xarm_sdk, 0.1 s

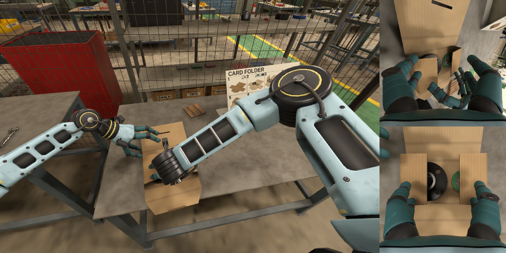R 444 5 69, 50 4 -87, 8 -100 0, 112, tips 19 -66 131, 19 66 131, -19 66 131, -19 -67 131. L 533 79 117, 9 -64 -76, 6 -76 65, 90, tips 18 53 131, 19 -53 131, -19 -52 131, -19 53 131. Base. Camera 134 -14 584, 70 -13 -70, -18 -98 0
right.set_servo_cartesian([444.5, 5.1, 69.0, -179.8, -30.1, 4.3])
right.set_gripper_position(850)
right.move_thumb(18.5, -66.4, 131.1)
right.move_index(18.6, 66.3, 131.4)
right.move_middle(-18.6, 66.4, 130.9)
right.move_ring(-18.6, -66.5, 130.9)
left.set_servo_cartesian([532.8, 79.0, 116.7, 139.5, -1.7, 6.2])
left.set_gripper_position(685)
left.move_thumb(18.5, 53.0, 131.5)
left.move_index(18.6, -53.1, 131.0)
left.move_middle(-18.6, -52.2, 130.5)
left.move_ring(-18.6, 53.4, 131.0)
base.move(0.0, 0.0, 0.0)

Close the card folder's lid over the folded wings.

right.set_servo_cartesian([444.6, 4.9, 67.3, -179.8, -30.0, 4.3])
right.move_middle(-18.6, 64.4, 131.7)
right.move_ring(-18.6, -65.6, 131.0)
left.set_servo_cartesian([575.1, 125.2, 127.5, 144.2, -7.6, 11.8])
left.set_gripper_position(687)
left.move_index(18.6, -53.7, 130.9)
left.move_middle(-18.6, -52.6, 130.5)
left.move_ring(-18.6, 53.3, 131.1)
base.move(0.1, 0.1, 0.0)
